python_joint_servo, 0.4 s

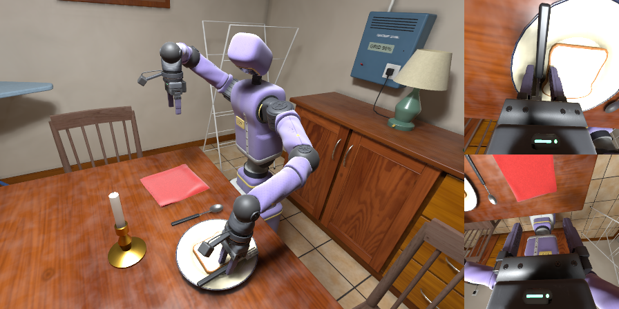R joints 136 19 -102 80 -55 97 -121, 376 -39 298, 0 0 -100, 0 -100 0, 68. L joints 79 71 -83 66 89 -62 -2, 413 432 38, 26 2 -96, 6 -100 0, 26. Torso joints 273. Camera 623 753 596, -46 -73 -51, -86 50 6
right.servo_j([2.376, 0.334, -1.788, 1.394, -0.958, 1.699, -2.110])
right.gripper.move(0.068)
left.servo_j([1.375, 1.246, -1.457, 1.158, 1.558, -1.074, -0.028])
left.gripper.move(0.026)
torso.move(0.273)

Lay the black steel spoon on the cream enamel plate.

right.servo_j([2.374, 0.336, -1.789, 1.398, -0.959, 1.697, -2.109])
left.servo_j([1.524, 1.302, -1.496, 1.322, 1.519, -1.192, 0.092])
torso.move(0.274)
